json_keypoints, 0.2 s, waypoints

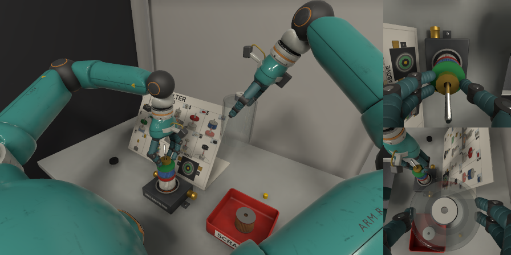R 518 -122 336, 3 50 -87, 100 -5 1, 82, tips 0 -53 145, 12 47 146, -12 46 147. L 412 64 157, -1 0 -100, -99 17 1, 34, tips 0 26 146, 12 -25 146, -12 -26 146. Base. Camera 0 -261 563, 76 43 -50, 49 -87 0
{"right": {"points": [514.3, -181.8, 440.0, 467.0, -119.1, 335.9, 569.0, -124.3, 336.5], "thumb": [0.0, -52.8, 145.4], "index": [11.5, 46.6, 146.5], "middle": [-11.5, 46.2, 146.6]}, "left": {"points": [413.5, 63.8, 277.0, 385.8, 68.8, 157.3, 439.2, 59.5, 156.8], "thumb": [0.0, 26.3, 145.7], "index": [11.5, -24.5, 146.3], "middle": [-11.5, -25.6, 146.4]}, "base": [0.0, 0.0, 0.000]}

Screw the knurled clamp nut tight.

{"right": {"points": [513.9, -182.3, 440.8, 474.1, -119.9, 336.7, 561.3, -124.4, 337.3], "thumb": [0.0, -33.1, 144.8], "index": [11.5, 32.1, 145.5], "middle": [-11.5, 30.7, 145.6]}, "left": {"points": [413.4, 63.3, 277.0, 384.3, 53.2, 157.3, 440.3, 73.1, 156.8], "thumb": [0.0, 29.1, 144.7], "index": [11.5, -27.4, 146.2], "middle": [-11.5, -26.7, 146.4]}, "base": [0.0, -0.1, 0.000]}
